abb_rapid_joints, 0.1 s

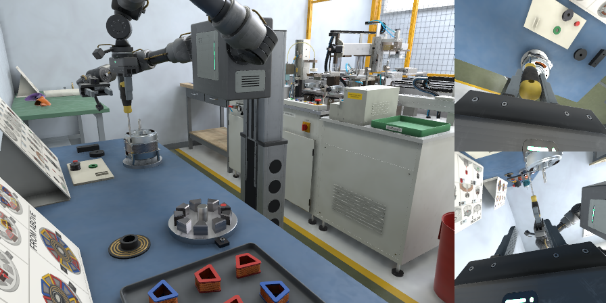R joints 72 53 -88 97 -13 55 64, 506 -152 240, -17 98 -6, -98 -17 0, 55. L joints 125 9 -112 113 -62 26 30, 446 68 252, 0 0 -100, 28 -96 0, 32. Torso joints 794. Base. Camera 596 1175 390, -40 -87 -30, -91 42 -1
T_ROB_R: MoveAbsJ [72.3,53.3,-87.9,96.6,-13.0,54.6,63.8], vmax, fine, tool0;
T_ROB_R: g_MoveTo 55.3;
T_ROB_L: MoveAbsJ [125.1,9.1,-112.4,112.9,-61.6,25.7,29.7], vmax, fine, tool0;
T_ROB_L: g_MoveTo 32.4;
Set_torso [793.5];
Set_base [0.0,0.0,0.0];

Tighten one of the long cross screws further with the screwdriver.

T_ROB_R: MoveAbsJ [72.3,53.3,-88.0,96.6,-13.0,54.7,63.8], vmax, fine, tool0;
T_ROB_L: MoveAbsJ [123.3,9.4,-110.6,112.7,-63.9,24.7,49.7], vmax, fine, tool0;
T_ROB_L: g_MoveTo 0.2;
Set_base [0.1,0.0,0.0];
